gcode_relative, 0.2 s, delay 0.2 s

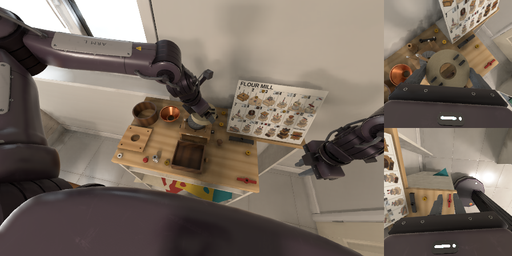R 365 -341 212, 0 0 -100, -99 -17 0, 26. L 500 49 280, 33 -31 -89, -68 -74 0, 102. Base. Head 12 56. Camera 125 14 718, 54 12 -83, 22 -98 0

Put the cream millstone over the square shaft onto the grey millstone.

T2 G91 G1 X32.6 Y15.5 Z7.3 A0.2 B-0.2 C-2.5 S91.0
